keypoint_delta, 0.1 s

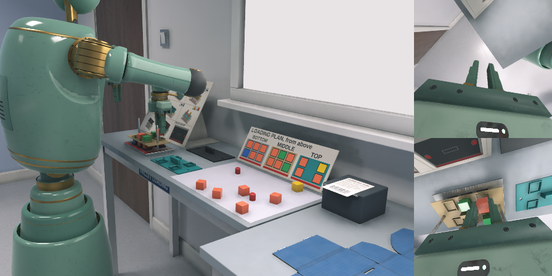R -186 356 1510, -1 100 -1, 57 0 -82, 24. L -430 285 1846, 1 100 0, -27 1 -96, 20. Base. Camera 441, 0 25 97, 100 0 0

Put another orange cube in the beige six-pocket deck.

R500512500505501494496501507 L500500500 B500500500
